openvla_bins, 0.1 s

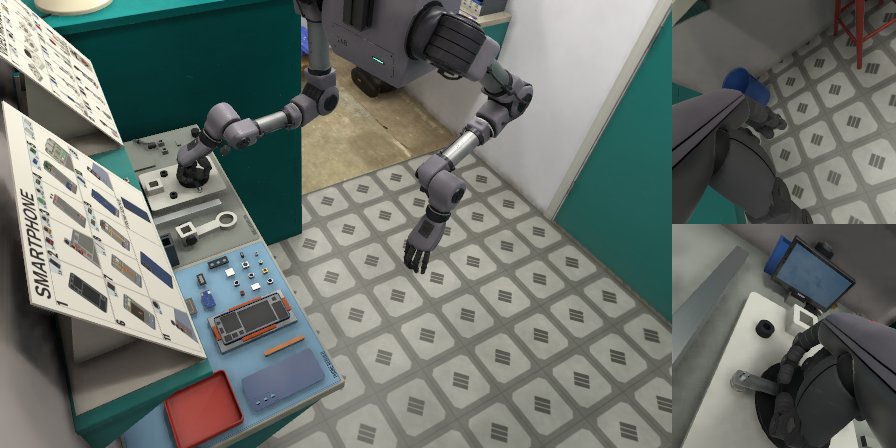R -423 -128 1424, -8 71 70, -96 14 -26, 2, tips 15 34 108, 22 56 109, 5 45 62, -12 43 56, -28 40 51. L 249 74 1356, 26 53 81, 74 -64 18, 96, tips 15 12 123, 26 -105 124, 5 -106 125, -16 -106 122, -40 -102 103. Base. Camera 1857, 5 -68 -73

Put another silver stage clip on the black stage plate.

128 129 129 127 128 128 0 128 128 128 128 128 128 128 128 128 128 128 128 128 128 128 128 128 128 128 128 128 255 128 128 128 128 128 128 128 128 128 128 128 128 128 128 128 128 128 128
